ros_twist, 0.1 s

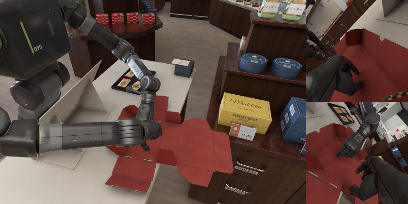R 525 -121 910, 20 12 -97, -4 99 12, 23, tips 15 20 124, 15 74 126, 6 42 72, -10 41 62, -22 40 56. L 453 1 820, 10 -10 -99, 2 99 -10, 9, tips 16 -29 124, 15 -64 125, 6 -44 74, -10 -41 66, -21 -39 60. Base. Camera 667 -560 1470, -22 75 -62, 96 29 1

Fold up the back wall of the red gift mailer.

right_twist: {linear: {x: 0.183, y: 0.012, z: -0.014}, angular: {x: 0.06, y: -0.46, z: 0.12}}
right_gripper: {position: 0.024}
right_thumb: {thumb_x: 0.000, thumb_y: 0.000, thumb_z: 0.000}
right_index: {index_x: 0.000, index_y: 0.000, index_z: 0.000}
right_middle: {middle_x: 0.000, middle_y: 0.000, middle_z: 0.000}
right_ring: {ring_x: 0.000, ring_y: 0.000, ring_z: 0.000}
right_little: {little_x: 0.000, little_y: 0.000, little_z: 0.000}
left_twist: {linear: {x: 0.000, y: 0.000, z: 0.000}, angular: {x: 0.00, y: 0.00, z: 0.00}}
left_gripper: {position: 0.020}
left_thumb: {thumb_x: 0.000, thumb_y: 0.000, thumb_z: 0.000}
left_index: {index_x: 0.000, index_y: 0.000, index_z: 0.000}
left_middle: {middle_x: 0.000, middle_y: 0.000, middle_z: 0.000}
left_ring: {ring_x: 0.000, ring_y: 0.000, ring_z: 0.000}
left_little: {little_x: 0.000, little_y: 0.000, little_z: 0.000}
cmd_vel: {linear: {x: 0.000, y: 0.000}, angular: {z: 0.00}}
